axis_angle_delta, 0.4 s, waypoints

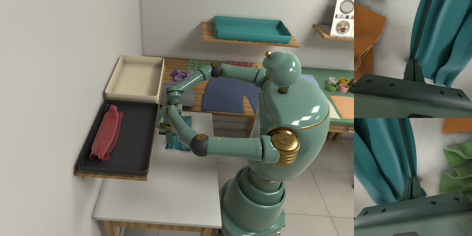R 607 -119 13, 0 0 -100, 99 17 0, 2. L 584 45 13, 0 0 -100, -99 -17 0, 2. Base. Camera 401 932 1028, 12 -73 -68, -98 -21 5

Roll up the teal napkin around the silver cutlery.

right position: -0.3 -0.3 1.0; rotation: 0.00 -1.00 0.00 1.5; gripper: 0.4
left position: -0.2 0.0 1.0; rotation: 0.46 -0.89 0.00 1.1; gripper: 0.3
base: 0.0 -0.1 0.0
